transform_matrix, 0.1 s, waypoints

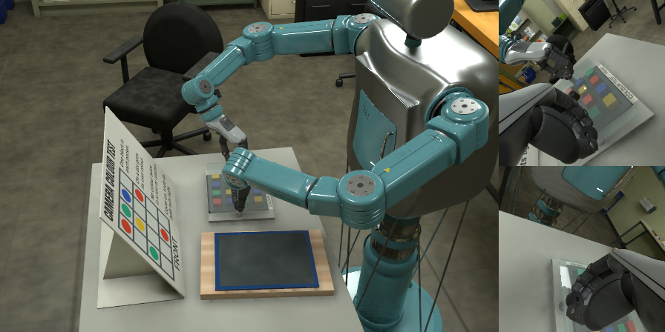R 472 -161 54, 0 1 -100, -63 78 0, 17, tips 14 32 124, 24 64 125, 6 63 125. L 508 26 54, 0 0 -100, 13 99 0, 16, tips 15 -31 124, 24 -62 125, 6 -63 125. Base. Camera 838 1112 1024, -25 -76 -60, -95 30 2
right matrix: -0.776 -0.630 0.002 0.472 -0.630 0.776 0.006 -0.161 -0.006 0.003 -1.000 0.054; gripper: 0.017; thumb: 0.014 0.032 0.124; index: 0.024 0.064 0.125; middle: 0.006 0.063 0.125
left matrix: -0.992 0.129 0.002 0.508 0.129 0.992 0.000 0.026 -0.002 0.001 -1.000 0.054; gripper: 0.016; thumb: 0.015 -0.031 0.124; index: 0.024 -0.062 0.125; middle: 0.006 -0.063 0.125
base: 0.000 0.000 0.000

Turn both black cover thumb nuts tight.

right matrix: -0.885 -0.466 0.002 0.472 -0.466 0.885 0.005 -0.161 -0.004 0.004 -1.000 0.054; gripper: 0.002; thumb: 0.019 0.057 0.114; index: 0.022 0.050 0.121; middle: 0.005 0.050 0.119
left matrix: -0.992 0.129 0.002 0.508 0.129 0.992 0.001 0.025 -0.002 0.001 -1.000 0.054; gripper: 0.001; thumb: 0.018 -0.056 0.115; index: 0.021 -0.050 0.121; middle: 0.006 -0.050 0.119
base: 0.000 -0.001 0.000
